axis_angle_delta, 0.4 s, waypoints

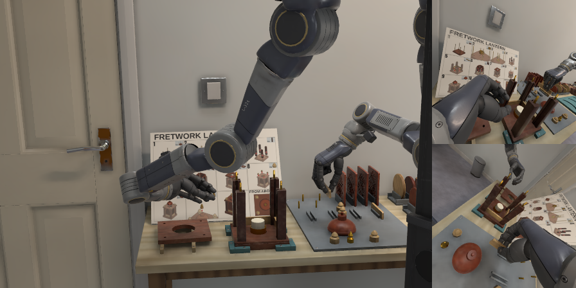R 402 -179 122, 2 1 -100, 49 87 1, 1, tips 15 40 124, 23 57 125, 6 56 125, -10 42 56, -22 42 51. L 502 167 146, -36 -79 -49, -83 51 -22, 11, tips 15 -34 124, 21 -60 126, 4 -60 125, -12 -60 122, -28 -62 109. Base. Camera -661 887 581, 82 -53 -21, -54 -84 -3

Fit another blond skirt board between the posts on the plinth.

right position: 1.8 13.4 6.3; rotation: 0.89 -0.39 0.22 1.7; gripper: 0.0; thumb: 0.2 1.7 -0.6; index: -0.1 -0.8 -0.3; middle: -0.1 -0.9 -0.4; ring: 0.0 0.0 0.0; little: 0.1 0.0 0.0
left position: 0.0 0.0 0.0; gripper: 1.0; thumb: 0.0 0.0 0.0; index: 0.0 0.0 0.0; middle: 0.0 0.0 0.0; ring: 0.0 0.0 0.0; little: 0.0 0.0 0.0
base: 0.0 0.0 0.0
